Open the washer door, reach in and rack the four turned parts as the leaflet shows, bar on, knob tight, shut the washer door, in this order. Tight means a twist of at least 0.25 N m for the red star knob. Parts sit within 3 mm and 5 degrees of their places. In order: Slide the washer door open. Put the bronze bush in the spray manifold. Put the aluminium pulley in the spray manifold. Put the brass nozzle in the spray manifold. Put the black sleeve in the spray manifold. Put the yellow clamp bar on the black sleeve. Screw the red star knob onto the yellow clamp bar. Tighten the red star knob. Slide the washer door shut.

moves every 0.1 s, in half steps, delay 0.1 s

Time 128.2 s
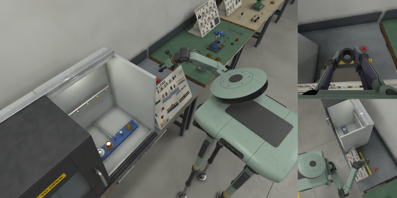C550 R523742530448576539570512571034e632741505

R497460443
R498478470
hold
hold
hold
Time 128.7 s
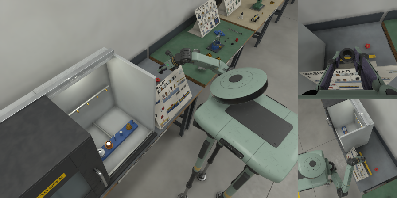C550 R522734517447576538570513571034e631734503

B499501500
B494504500
B486511500
B475519500
B465526500
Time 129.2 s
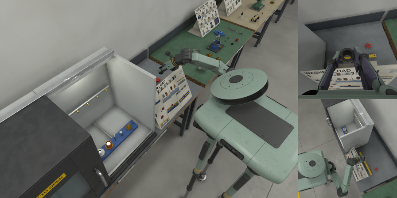C550 R522734515447576538570513571034e631734500

B457531500
B450536500
B447539501
B446540501
B447539500
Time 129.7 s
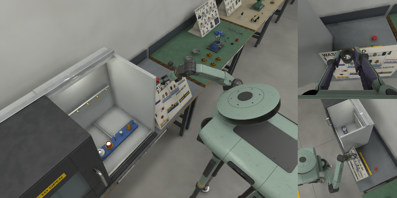C550 R524734487447576538569513571034e633734472

B451536500
B457532500
B464527501
B473520500
B482513500
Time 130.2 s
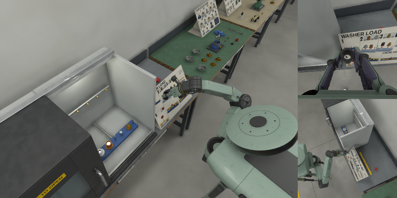C550 R527733456447576538569512571034e636734442

hold
hold
hold
hold
hold
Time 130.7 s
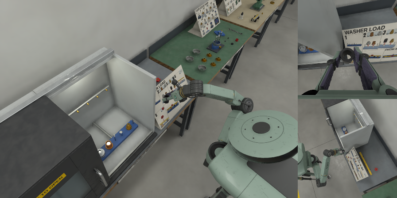C550 R527734452447576538569513571034e636734437

hold
hold
R491512477
R479526452498502501500
R467540428
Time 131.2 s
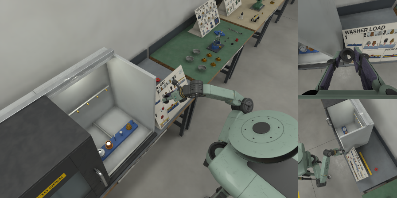C550 R527735450447576538569513571034e636734437

R463546419497502499500e465492517
R458552415e447500529
R451552422496500501500e430506536
R439554433e414508540
R428556445498498501500e394516544
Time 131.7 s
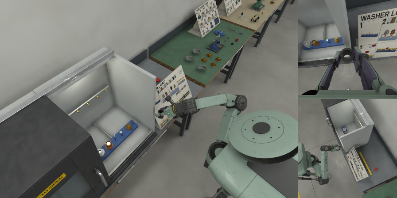C550 R516747430448576538571514569034e626732441

R417560460500496500500e392516538
R408558476503496501500e387526534
R407554492504496499500e397524523
R405552503504494499500
R404550513506494498500
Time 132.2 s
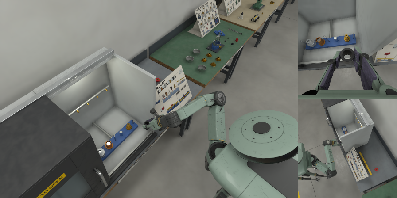C550 R495762421447576537569513571034e598737450

R406548519506494498500
R403546521508494497500
R403546521509494496500
R404546520509494496500
R410546521509494496500
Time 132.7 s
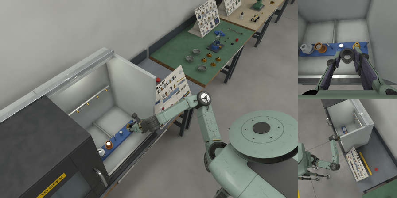C550 R470775425448576539566507575034e577738450

R430540522508496497500
R450534520506498498500
R477518513
R493506507
hold
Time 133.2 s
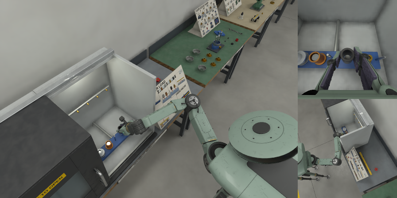C550 R453785429449576542564500577034e564742447

hold
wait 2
R499496503
R501496504
hold
hold
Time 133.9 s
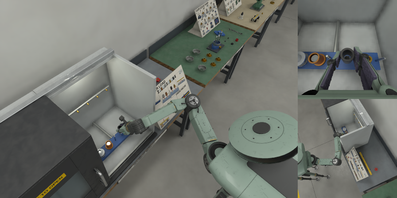C550 R453785430449576541564501577034e564742447

hold
R499510498
R498524497
R496532498
R499532498500498500500
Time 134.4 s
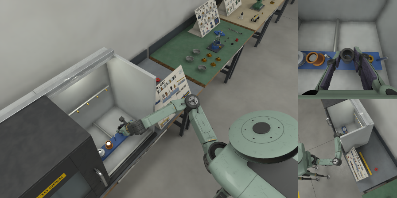C550 R453788429449576542564501577034e563743448

R500532500
R500534500
R499532498
R500530500
R500518500
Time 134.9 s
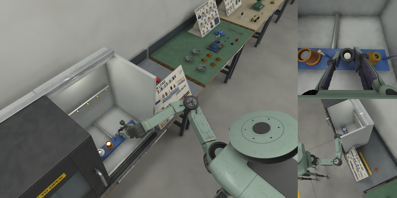C550 R453797429449575541563500577034e563747449

R500506500
hold
hold
R500504500499500498514
R500504500499500498512
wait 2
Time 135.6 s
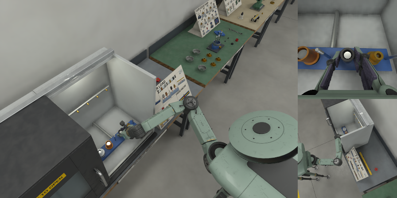C550 R453798429449576541563500578039e562749449

hold
hold
R505488497
R513468491
R521450485
R531440481502498499500
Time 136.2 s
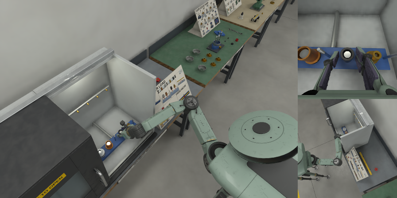C550 R454795429449576541563500578046e563747449

R546436478501492494500
R563436478502486492500
R576434476502482489500e556488510
R582436477503480486500e552508515
R583440479501480487500e554504511
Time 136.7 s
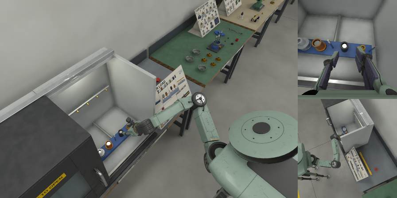C550 R468779423449578538556496583046e574740449

R584440478501478487500e559490505
R586438477503478486500e559482501
R582440475503478486500e550486499
R582440475501478487500
R585440475501478487500
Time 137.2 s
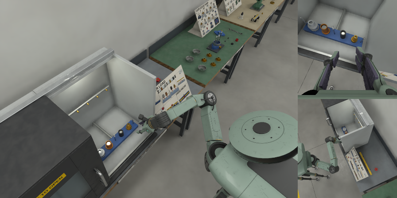C550 R489763417451582530539490592046e588738451

R584438478502478489500e558482492
R584440478500476490500e554484490
R582440477500476490500e544492494
R582440477500478490500e531496496
R574446480500480490500e531492493
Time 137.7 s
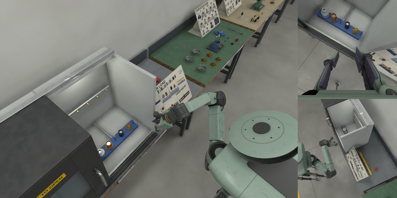C550 R511747411453586521518486597046e602735449

R560458485500484493500e534488489
R538474491499490496500e523490491
R517486496
R503496501499498498500
hold
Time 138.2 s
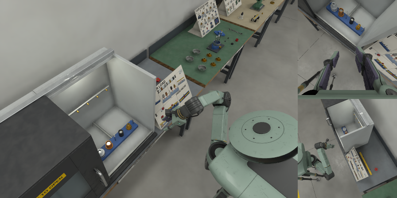C550 R524738407455588516506485599046e608734448

hold
B501499500
B504496500
B509492500
R501502502 B514487500
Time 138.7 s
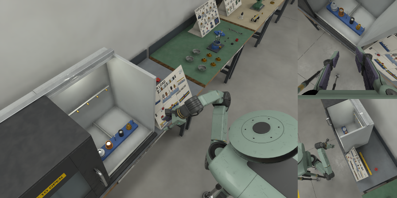C550 R524738408455588516505485599046e608734448

B518482500
B522478500
B526474500
B529471500
B533468500
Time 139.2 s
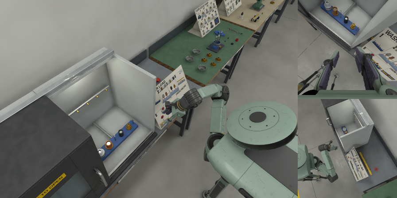C550 R525738422455588516505485599046e609734462

B537465500
B539462500
B542459500
B543457500
B545456500
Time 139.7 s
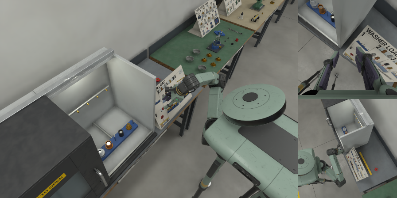C550 R526738448455588516505485599046e610734489

B547454500
B547454500
B548453500
B547455500
B546455500
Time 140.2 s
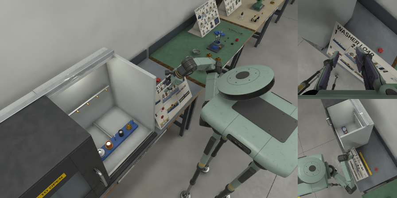C550 R528738482455588515505485599046e612734523

B546455500
B543458500
B541460500
B539462500
B536465500
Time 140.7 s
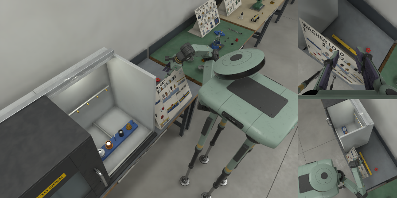C550 R530738514455588516505485599046e614734555

B533468500
B529472500
B525475500
B521479500
B517483500
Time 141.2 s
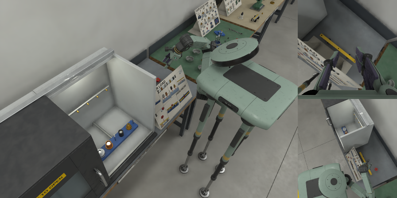C550 R531738538455588515505485599046e615734578

B513487500
B509492500
hold
hold
hold
